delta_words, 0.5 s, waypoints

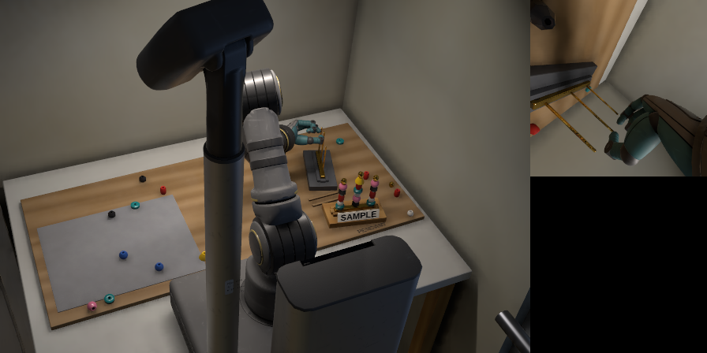R 188 1026 1304, 97 17 16, -18 7 98, 7, tips 14 25 91, 15 54 92, 5 36 60. Base. Camera 1160, 3 67 74, 100 -5 0

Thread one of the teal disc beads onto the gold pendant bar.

R left 29 up 12 near 5 open 1i500500500m500500501 B500500500
